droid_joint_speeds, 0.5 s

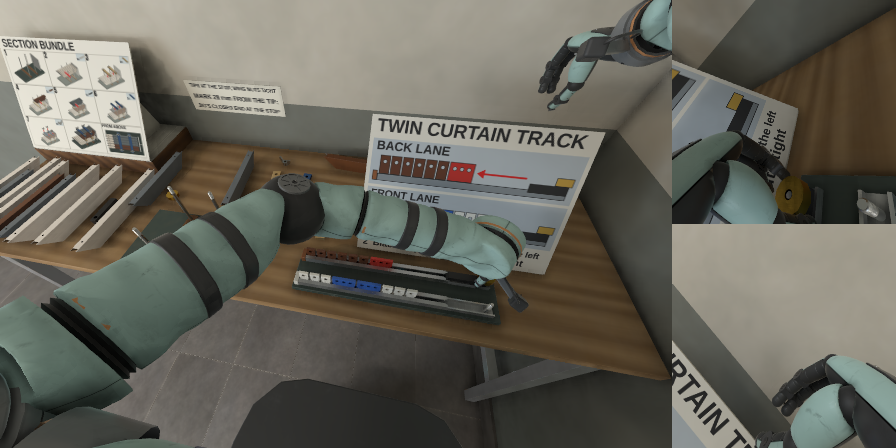R joints 95 72 -67 97 91 -76 69, 606 -232 339, 20 2 -98, 97 9 21, 26, tips 13 20 105, 18 58 106, 4 59 105. L joints 88 0 -85 70 67 -62 73, 434 -230 45, -1 0 -100, -71 71 1, 24, tips 13 -14 105, 13 -64 105, 5 -36 62. Torso joints 268. Base. Head 12 46. Camera 123 14 549, 61 14 -78, 20 -98 -2

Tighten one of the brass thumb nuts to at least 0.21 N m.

[0.00, 0.00, 0.00, 0.00, 0.00, 0.00, 0.00, 0.68, 0.000, 0.000, 0.000, 0.000, 0.000, 0.000, 0.000, 0.000, 0.000, 0.01, 0.00, 0.01, 0.00, 0.01, -0.01, 0.00, 0.71, 0.000, 0.000, 0.000, 0.000, 0.000, 0.000, 0.000, 0.000, 0.000, 0.000, 0.000, 0.000, 0.000, 0.00, 0.00]
